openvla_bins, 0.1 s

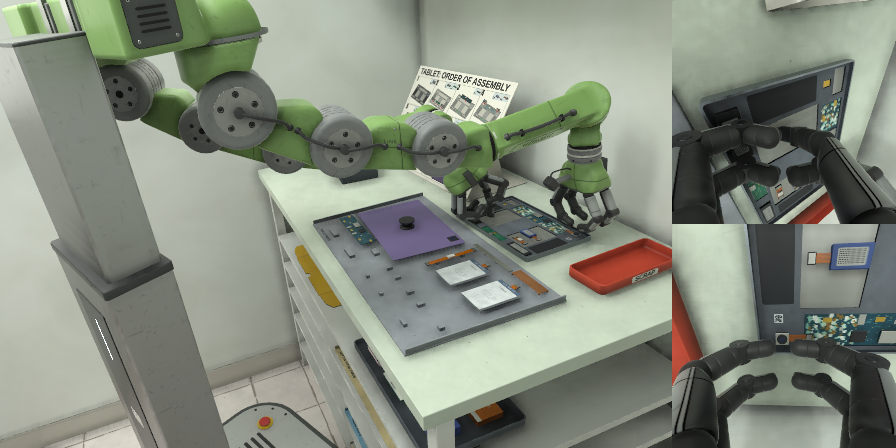R 508 4 1012, 20 87 45, -36 -36 86, 13, tips 19 -15 131, 18 14 131, -18 15 131, -18 -14 130. L 352 -27 1126, 61 71 35, 78 -62 -10, 0, tips 0 -1 146, 18 -11 108, -18 -11 108, -18 11 109. Base. Camera 540, -12 -89 -45

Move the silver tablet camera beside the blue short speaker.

129 130 129 128 128 128 26 128 128 128 128 128 128 128 128 128 128 128 128 128 128 128 128 128 128 0 128 128 128 128 128 128 128 128 128 128 128 128 128 128 128
